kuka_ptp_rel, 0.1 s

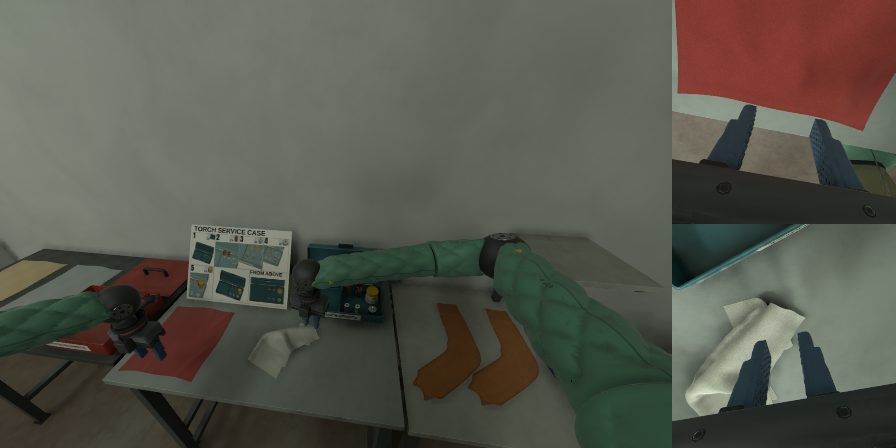R joints 79 25 -99 110 -105 80 -71, 637 57 73, 0 0 -100, -37 -93 0, 26. L joints 89 84 -113 121 77 -70 30, 552 508 75, 0 0 -100, -17 -98 0, 50. Torso joints 751. Camera 153 1 716, 87 -4 -49, -5 -100 0

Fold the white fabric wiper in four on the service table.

R: PTP_REL {A1 -0.48, A2 0.02, A3 -0.26, A4 -0.29, A5 -0.45, A6 -0.45, A7 0.07}
